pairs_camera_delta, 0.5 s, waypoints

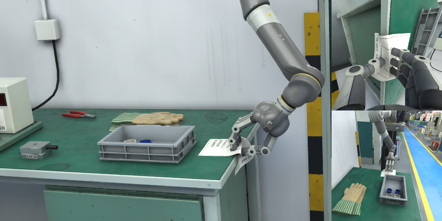R 234 111 1690, -59 67 45, -73 -68 6, 11, tips 0 -17 173, 30 18 176, 0 18 177, -30 18 176. Camera 1418, -10 -96 -27

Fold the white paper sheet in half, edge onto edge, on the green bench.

position x=+10 y=-11 z=-8 grip=-9 thumb thumb_x=+0 thumb_y=+6 thumb_z=-1 index index_x=+0 index_y=-5 index_z=+0 middle middle_x=+0 middle_y=-4 middle_z=+0 ring ring_x=+0 ring_y=-6 ring_z=+0
